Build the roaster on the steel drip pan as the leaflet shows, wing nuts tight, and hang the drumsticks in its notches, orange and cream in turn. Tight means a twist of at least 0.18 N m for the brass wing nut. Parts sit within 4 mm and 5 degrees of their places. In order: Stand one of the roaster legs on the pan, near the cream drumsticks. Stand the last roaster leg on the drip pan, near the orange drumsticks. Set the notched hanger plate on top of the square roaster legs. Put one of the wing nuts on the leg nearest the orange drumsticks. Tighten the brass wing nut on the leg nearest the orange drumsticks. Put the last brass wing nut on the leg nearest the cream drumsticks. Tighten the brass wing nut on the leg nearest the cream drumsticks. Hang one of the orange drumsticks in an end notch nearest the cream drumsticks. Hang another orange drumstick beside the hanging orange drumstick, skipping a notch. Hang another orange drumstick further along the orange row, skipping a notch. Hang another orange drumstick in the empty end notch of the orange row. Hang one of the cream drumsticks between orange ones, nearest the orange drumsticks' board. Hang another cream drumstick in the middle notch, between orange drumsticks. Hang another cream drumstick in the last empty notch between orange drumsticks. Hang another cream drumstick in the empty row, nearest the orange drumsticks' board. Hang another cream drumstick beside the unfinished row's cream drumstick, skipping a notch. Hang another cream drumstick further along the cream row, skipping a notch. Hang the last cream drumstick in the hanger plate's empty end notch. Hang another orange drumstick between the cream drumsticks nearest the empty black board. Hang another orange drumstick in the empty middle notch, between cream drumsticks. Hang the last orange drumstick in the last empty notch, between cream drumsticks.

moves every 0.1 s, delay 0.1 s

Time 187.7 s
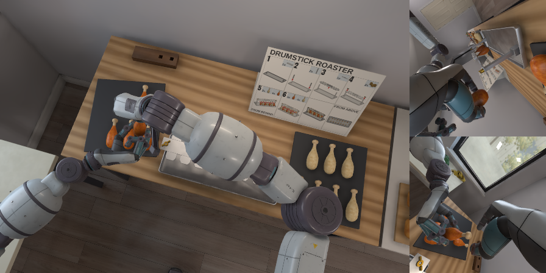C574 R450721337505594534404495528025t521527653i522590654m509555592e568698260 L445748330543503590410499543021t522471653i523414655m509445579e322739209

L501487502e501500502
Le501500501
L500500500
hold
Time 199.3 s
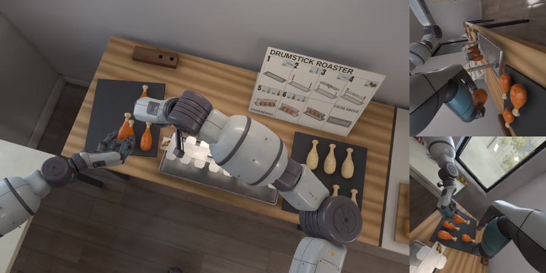C574 R463719331501597524405493529024t521527653i522588655m508554593e579699255 L427765328528541587404505529021t522470652i523413654m509444579e313704213

R468495511495500502500t500499500i500501500 L518484494517506495500e510570474
R479511510497500501500 L519485494518506495500e517576474
R491517508499500501500 L521482496518506495500e525578477
R499516505 L522480497517505496500e532575481
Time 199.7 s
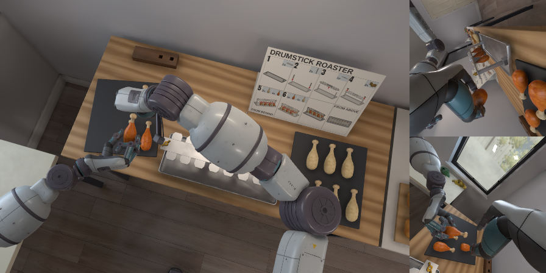C574 R450717335498598517405493529025t521527653i522589655m508554593e566697261 L435757326537517591407503537021t522470652i523413654m509444579e317732203

R502510501 L521476500514504496500e533562491
L517472503511504497500e529544501
L510476505506502498500e519525507
L505483506e510511508
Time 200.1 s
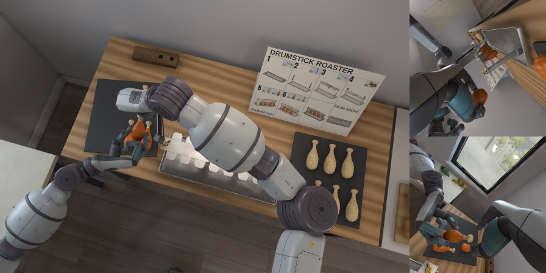C574 R450721337497598517405492529025t521526653i522590655m508554593e566700260 L444746326544495590410499544021t522470652i523413654m509444579e330758199

L502491504e504504505
L501496501
Lt502490498
hold
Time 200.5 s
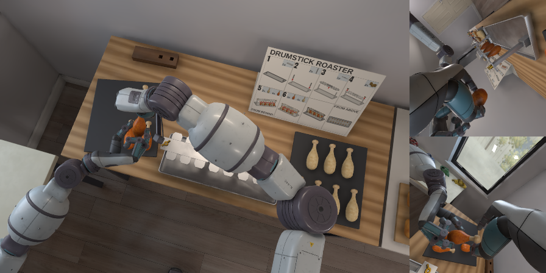C574 R450721337497598517405492529025t521526653i522590655m508554593e566700261 L445741328544493590410499544021t522470652i523413654m509444579e332760201

R500500501t500502500i500497500
R502501502t500501500i500499500
R503501503t500504499i500495499m500500499
R502501502t500501500i500498500m500499500
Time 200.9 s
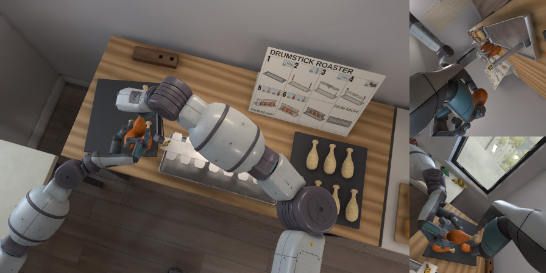C574 R450721337497598517405492529024t521527653i522588655m508554593e566700260 L445741327544493590410499544021t523470653i523413654m509444579e333761201

R500501501t500504500i500495500m500500501
Rm500500501
Rt500503500i501495500
Rt500503500i501495500
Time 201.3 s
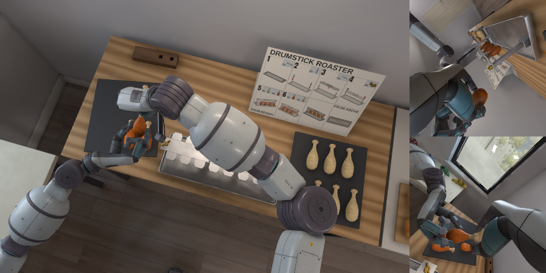C574 R450722338497598517405492529018t521531653i523584655m508554593e566700260 L445741328544493590410499544021t523470653i523413654m509444579e333761201

Rt500503500i501495500
Rt500504500i500495500
Rt500504500i500495500
Rt500504500i500495500
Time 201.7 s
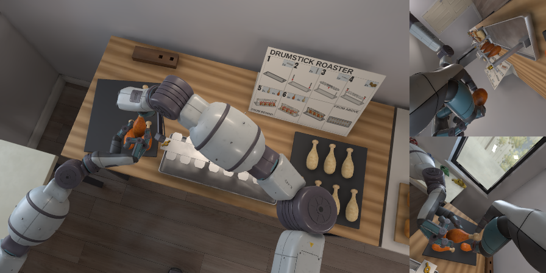C574 R450722338497598517405492529012t522534653i524578655m508554593e566700260 L445741328544493590410499544021t523470653i523413654m509444579e333761201

Rt500501500i500499500 Lt499490498i500509498
Rt500505499i501495498m500500498 Lt499493499i500507499
Rt501509498i502491497m500499496 L500500499t500498500i500502500e502504499
Rt501511497i502489496 L499500499t501500500i501500500e504506498
